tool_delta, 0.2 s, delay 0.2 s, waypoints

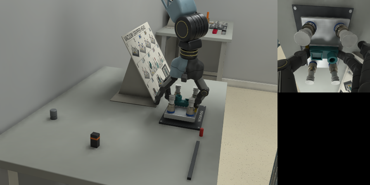R 186 429 1069, 3 99 16, -96 -2 29, 65, tips 0 -45 175, 30 95 176, 0 43 177, -30 95 176. Base. Camera 488, 2 35 93, 100 -5 0

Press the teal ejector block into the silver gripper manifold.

R501500500500500500486t500528493i500500500m500457486r500500499 B501500500
